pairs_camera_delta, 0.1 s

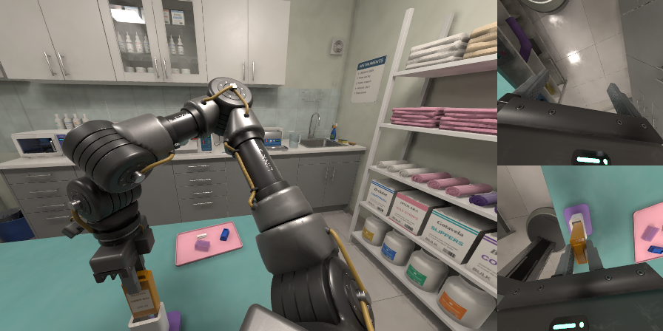R -233 239 347, 1 94 34, -22 -33 92, 23. L -548 385 -199, 0 94 34, -44 31 -85, 110. Base. Head -64 20. Camera 557, 0 -94 -34

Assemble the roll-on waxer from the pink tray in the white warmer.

R: position x=+1 y=+2 z=-4 rotation rx=-0.2 ry=+0.0 rz=+0.1 grip=-23 | L: position x=+0 y=+0 z=+0 | head pan=+0.2 tilt=+0.0
